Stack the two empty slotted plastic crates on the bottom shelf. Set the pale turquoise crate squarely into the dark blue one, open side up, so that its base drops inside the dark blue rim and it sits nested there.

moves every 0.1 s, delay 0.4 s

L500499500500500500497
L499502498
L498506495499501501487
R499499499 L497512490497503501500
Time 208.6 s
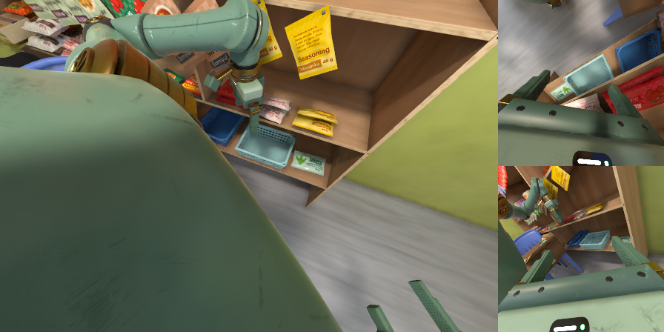C561 R565591236472507596592529525110e512610188 L499592343500600500463500593110e428546351

L496518485495505501490
L493523482493504501500
L491525481492502500488
L488525481491500498500
L486525481490499497486
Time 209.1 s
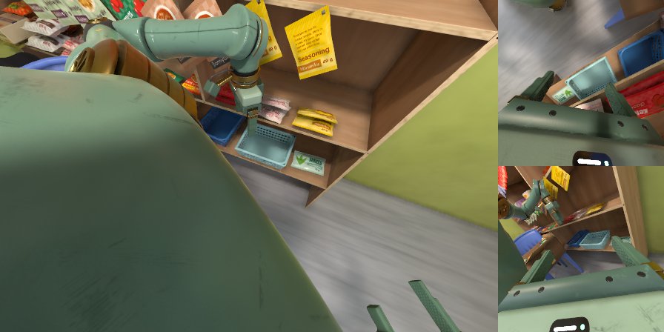C561 R565591236472507596592529525110e512610188 L498597339499600496467504594087e427548350

L484525481490496495500
L483525481490493493483
L480525480489489492500
L479526480489485491500e469531427
L479527479490481489500
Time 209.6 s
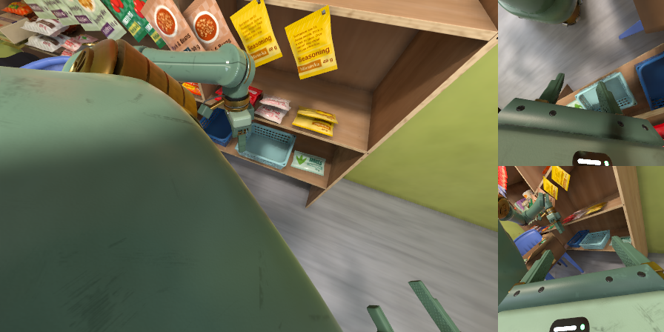C561 R565591236472507596592529525110e512610188 L492611329503598479467521592061e418557339

L480527478491477489500
R500500500 L484526479493473490500
L490524481495471492503e506514413
L498523483496470495500e516514423
L506523486496469498495e524514435
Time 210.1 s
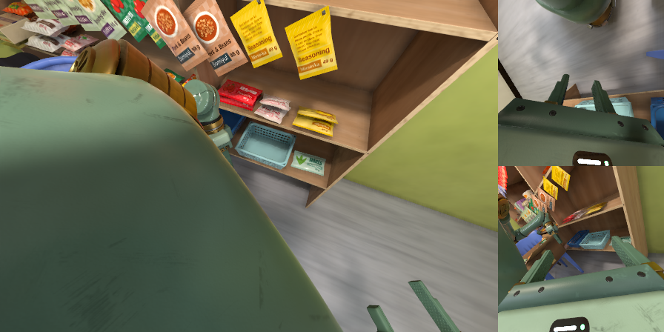C561 R565591236472507596592529525110e512610188 L481626318529590466448544573044e404572299

L516522488495469500500e527514451
L524522491493470503500e521513472
L532522495491471505500e515515494
L538521499488472506500e514521509
L541520504486473505500e522529518
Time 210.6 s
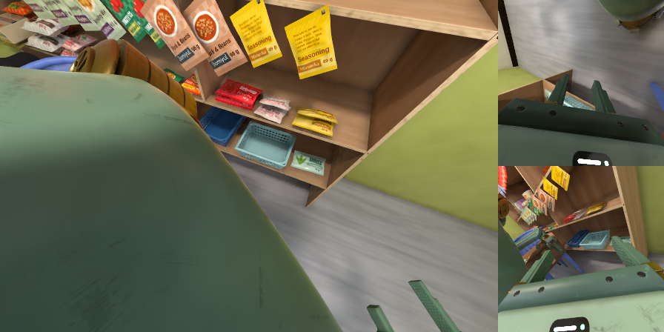C561 R566591236472507596592529525110e512610188 L482638309551584481422554532042e412579262

L543518509483475503500e531534519
L541516514482478501500e535534521
L538513518482480499500e534529523
L533510521482481497500e529523524
L528507524482482495500e524517524
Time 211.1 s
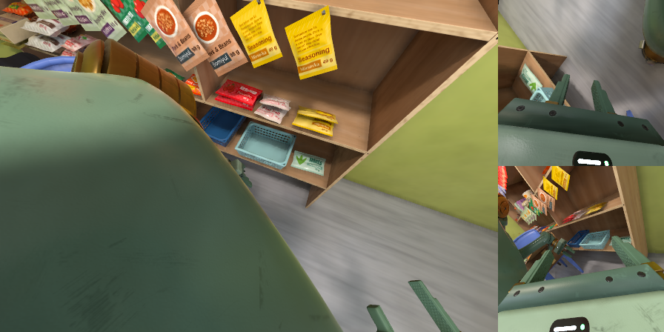C561 R565591236472507596592529525110e512610188 L502650309551585487415547478042e424593265

L522506526484484493500e520513522
L518504528485486492500e517510520
L513501530486486491500
L508499532488487490500
L503498533489488489500
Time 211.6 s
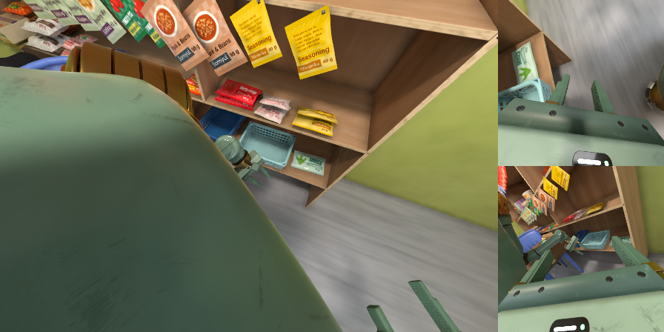C561 R565591236472507596592529525110e512610188 L519656321562576479432537437042e438604278

L500497533490488489500
L498497528493490491500
L497498519496493493500e506502505
L498498510498496496500e505501501
hold
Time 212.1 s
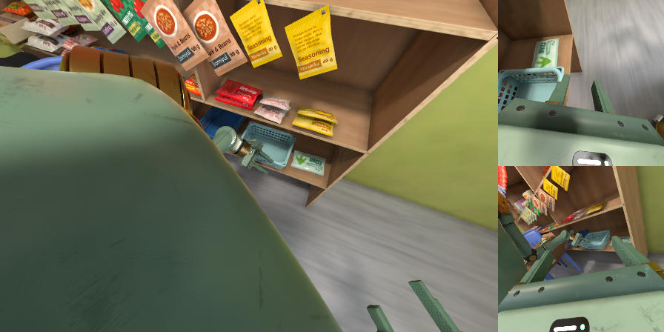C561 R565591236472507596592529525110e512610188 L523656337579558479456530415042e443607288

L499499501
hold
hold
L501502501500500501500
L503507504499500503500
L505514508499500506500
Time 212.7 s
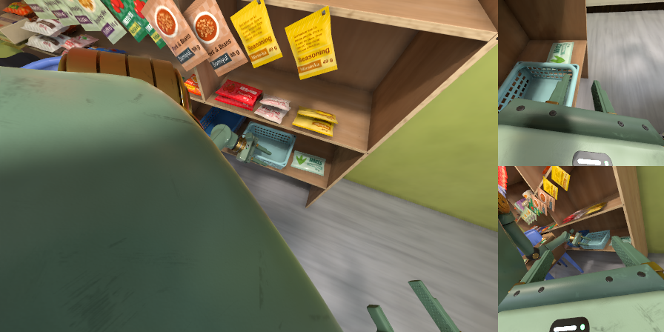C561 R565591236472507596592529525110e512610188 L522656343584552483464529411042e445607290

L507520510499499508500
L506519509498499507500
L503512506497499505500
L500506502497500502500
hold
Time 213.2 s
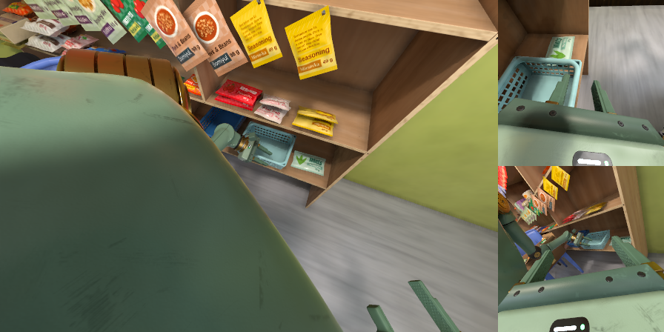C561 R565591236472507596592529525110e512610188 L524661346580558482462525411042e448608294

hold
L500499500500500500460
L500499500500500500460
L500499500500500500469
hold
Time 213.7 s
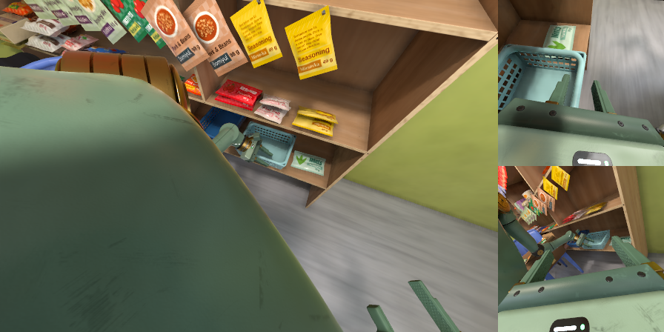C561 R565591236472507596592529525110e512610188 L525665347577560480461520410042e450608298

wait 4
L501498502501497500500
L503495504503495500500
L505490506507491500500e503504480
L505487508510488500500
L505486510512486500500
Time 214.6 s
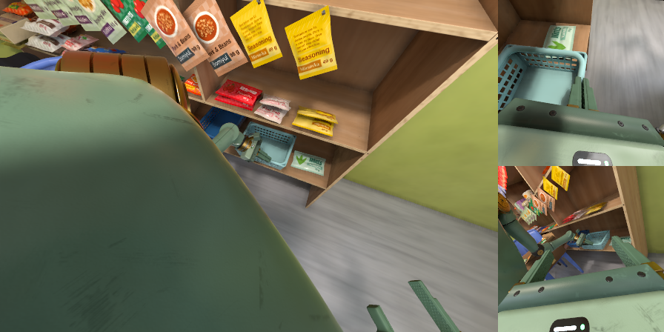C561 R565591236472507596592529525110e512610188 L525665347577560481462520410002e450608297

L504486513512485500500
L503487516512485500500
L501488520512485501500
L498489523512484502500
L495490526511483502500
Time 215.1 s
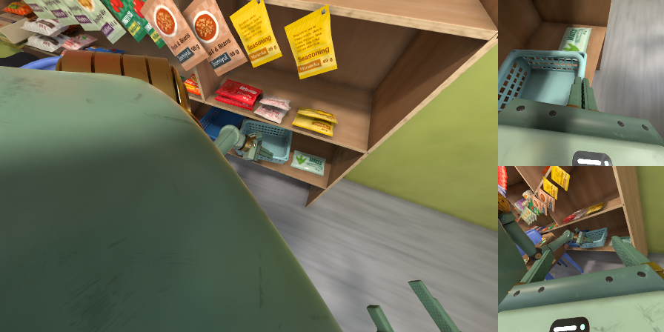C561 R565590236472507596592529525110e512610188 L528659352578562505480534408002e452609285

L491492529510483501500
L489493532509483501500e513501496
L487493534508482501500e513501500
L484493535507482501500e520501500
L481495535506482501500
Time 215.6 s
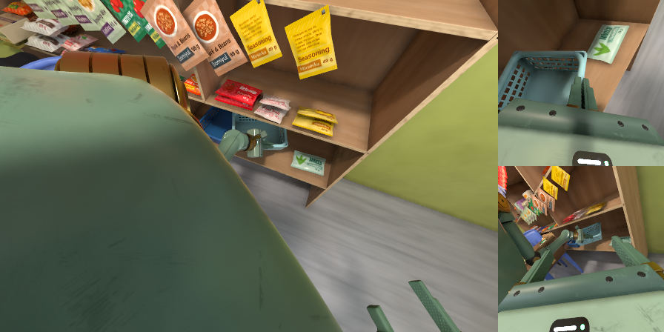C561 R565591236472507596592529525110e512610188 L527654364571559539504552415003e461610276

L480496535505481500500
L478496535505481500500
L477496533504480500500
L475496531503480499500
L474497529503480499500
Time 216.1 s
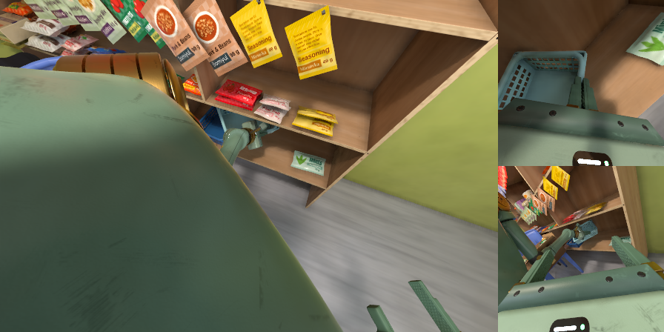C561 R565591236472507596592529525110e512610188 L519651382553553566529562427003e471611277

L473497526502481499500
L473497523502481498500
L474497519502481497500
L476497514501482497500
L481498509500487498500
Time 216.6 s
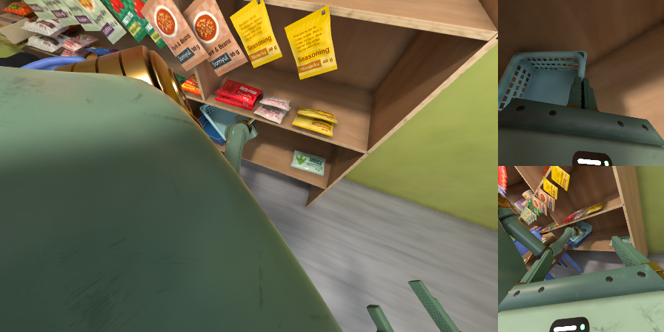C561 R565591236472507596592529524110e512610188 L507649399527548584552566446003e486609282

L488499505500492499500
L494499502500496499500
hold
L500499500501499500500
hold
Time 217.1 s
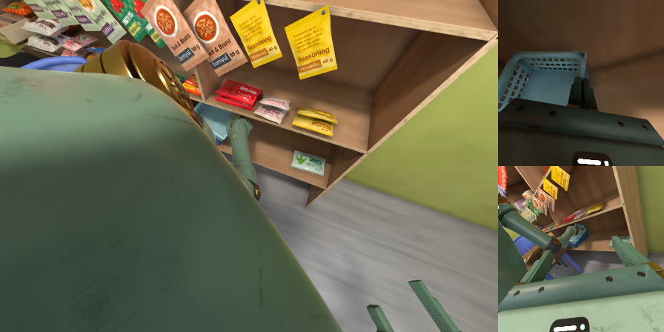C561 R565591236472507596592529524110e512610188 L495647407505545589568564464002e499606288

hold
L500499501500502502500
L500499502500504504500
L498499506500507505500
L497500510499509504500
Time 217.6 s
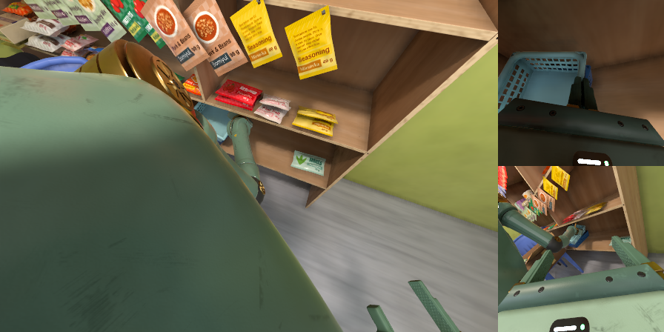C561 R565591236472507596592529525110e512610188 L494647407502545589570563466002e500605288

L495506512496508498500
L494511512494505491500
L494513510492502487500
L495513508491501487500
L496513506490501487500
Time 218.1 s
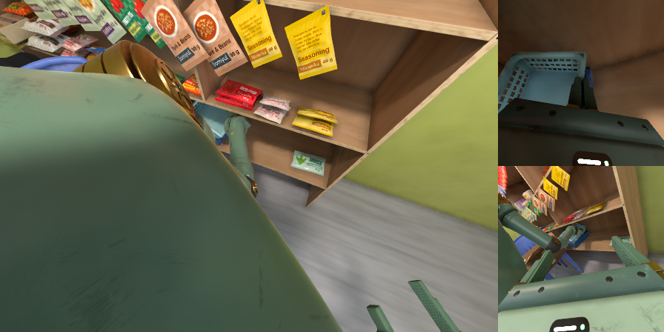C561 R565591236472507596592529525110e512610188 L493648410509547588562566458002e491608292

L496512505490500487500
L497511503490500488500
L498509502491500489500
L499506501493500491500
L499503501496500494500
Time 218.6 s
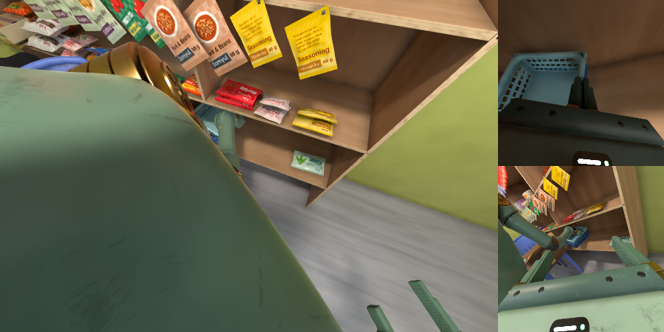C561 R565591236472507596592529525110e512610188 L491656415524556579574542448003e483609302

L500501500
hold
L500499499500500500500
hold
L500500500500500500530
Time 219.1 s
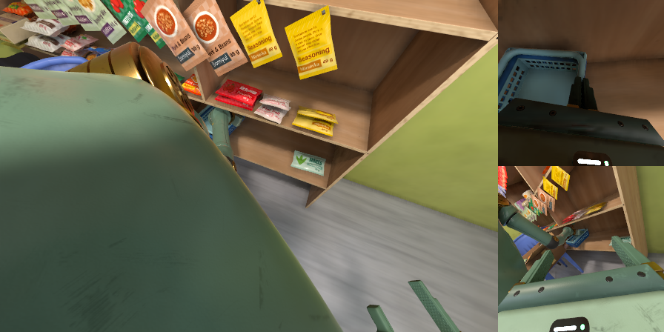C561 R565591236472507596592529525110e512610188 L490660416533562572579523444002e480608307

hold
hold
hold
L499498499
L499496497501501500500
L498493494502502499500
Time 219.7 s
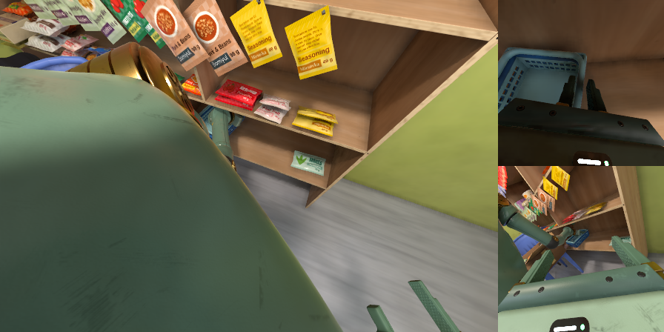C561 R565591236472507596592529525110e512610188 L490660416533562572579523444032e480608307

L499488486504504499500
L501485478505505499505
L507488467503504499500
L513494458501503499540
L517501453499503499540
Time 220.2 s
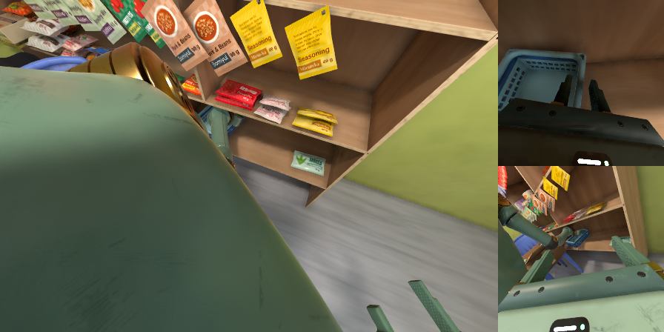C561 R565591236472507596592529525110e512610188 L489658414535560572579523443032e479609303

L517505455498503499500
L512504471e486501473
L505501489e467502489
L501500499499501500500e460502500
Le460500504
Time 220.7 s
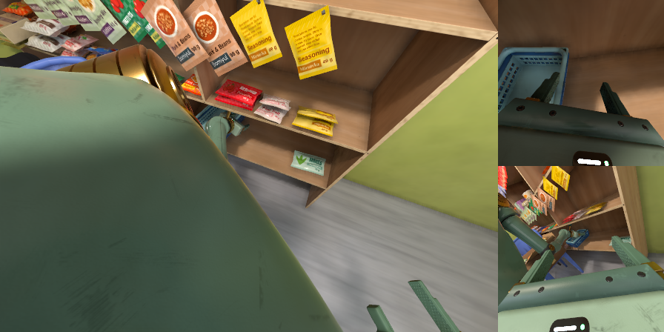C561 R565591236472507596592529525110e512610188 L495654394540558571575524438077e481610282

Le460498505
L502500496500501499532e464497504
L507502480498503499500e477496491
L512504466497504499500e484495480
L509503473497503499500e484495487
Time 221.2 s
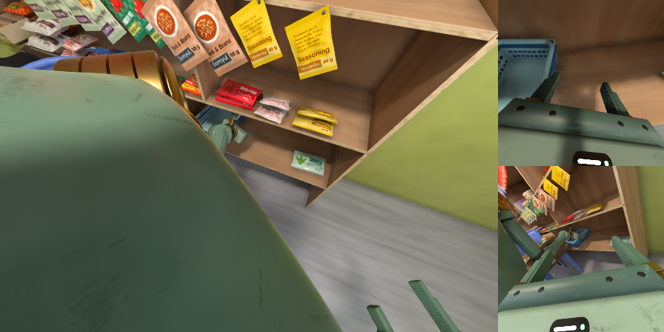C561 R565591236472507596592529525110e512610188 L497655389541559570574523437077e462611280

Le482496500
L501501497e484497505
L503501492499502500500e493498498
L504501488499503500500e498499493
L502500491
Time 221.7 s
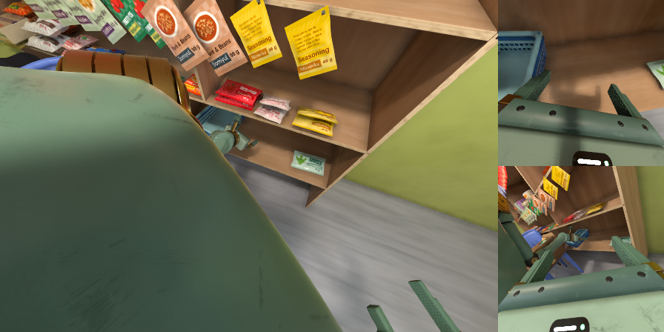C561 R565591236472507596592529525110e512610188 L500656379544561566572520434109e452609276

hold
hold
hold
L500500500
hold
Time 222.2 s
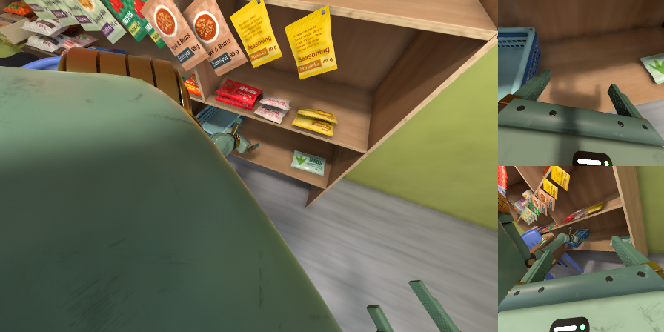C561 R565591236472507596592529525110e512610188 L501657375546561564570519431109e450608274

hold
hold
hold
hold
hold
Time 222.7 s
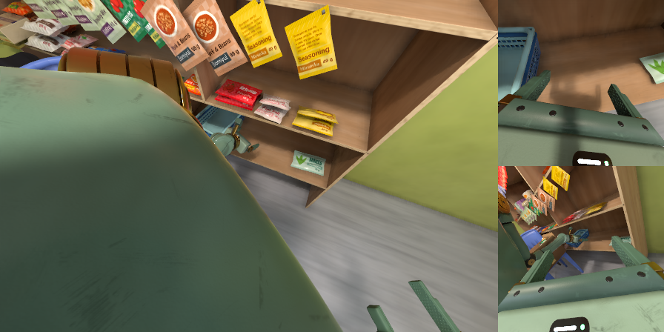C561 R565591236472507596592529525110e512610188 L501657375546561564570519431109e450608274

hold
hold
hold
hold
hold
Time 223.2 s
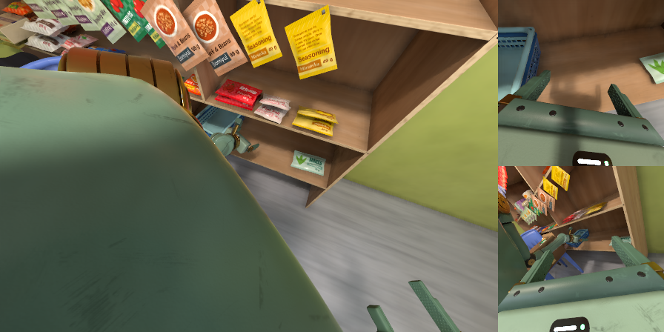C561 R565591236472507596592529525110e512610188 L501657375546561564570519431109e450608274

done
